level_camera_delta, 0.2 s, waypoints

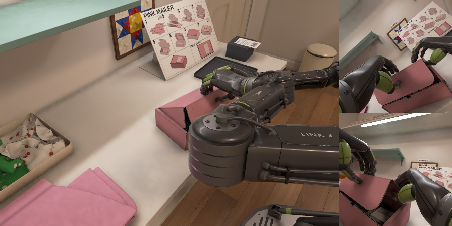R 163 475 718, -85 46 -24, -52 -75 41, 11, tips 14 33 124, 21 59 125, 4 59 125, -12 66 121, -28 57 109. L 143 443 625, -33 87 37, 58 49 -65, 26, tips 15 -28 123, 21 -68 125, 4 -71 124, -12 -67 122, -28 -68 109. Base. Camera 596, 0 64 77, 100 0 0

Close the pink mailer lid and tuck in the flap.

R500499499500500500499t501501499i500499500m501500500r499501500l500500500 L500500502498500499508t500506502i500496500m500499501r500494500l500494500 B500500500
